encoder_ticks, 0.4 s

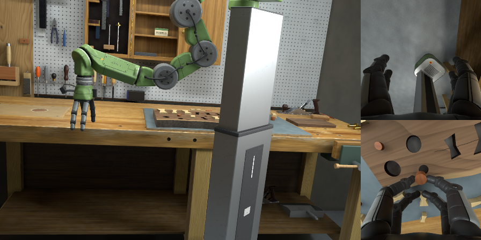R joints 56 -23 82 36 39 -117 -51, 306 -538 964, 0 -2 -100, 83 56 -1, 19, tips 18 -17 147, 18 18 147, -18 9 144, -18 -9 144. L joints 51 -29 72 63 50 -136 131, 310 479 983, -1 0 -100, 65 -76 0, 126, tips 18 74 147, 18 -74 147, -18 -74 147, -18 74 147. Torso joints 842. Base. Camera -830 1227 1315, 64 -74 -22, -74 -67 8
2689,1788,2986,2463,2491,716,1467,19,18,-17,147,18,18,147,-18,9,144,-18,-9,144,2624,1722,2868,2766,2622,506,3537,126,18,74,147,18,-74,147,-18,-74,147,-18,74,147,842,0,0,2048

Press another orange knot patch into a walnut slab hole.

2678,1761,2994,2476,2492,719,1469,5,18,-10,145,18,9,144,-18,9,144,-18,-9,144,2625,1722,2868,2765,2624,505,3537,126,18,74,147,18,-74,147,-18,-74,147,-18,74,147,842,0,0,2048
